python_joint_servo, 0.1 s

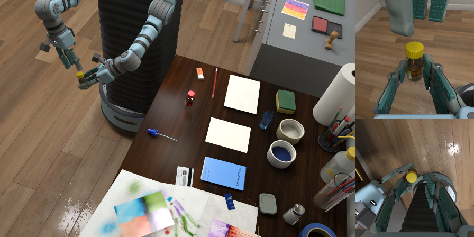R joints 45 -9 62 9 -106 -154, 500 -85 806, 0 26 -96, -30 -92 -25, 44. L joints 34 -10 42 46 -63 89, 502 -51 722, 23 -76 -61, -97 -24 -7, 31. Torso joints 297. Camera 1280 483 1712, -60 -11 -79, -31 95 11
right.servo_j([0.791, -0.155, 1.087, 0.164, -1.852, -2.680])
right.gripper.move(0.044)
left.servo_j([0.600, -0.181, 0.732, 0.797, -1.094, 1.560])
left.gripper.move(0.031)
torso.move(0.297)

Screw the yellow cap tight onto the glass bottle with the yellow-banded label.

right.servo_j([0.784, -0.161, 1.095, 0.154, -1.851, -2.833])
left.servo_j([0.599, -0.181, 0.734, 0.797, -1.095, 1.561])
left.gripper.move(0.022)
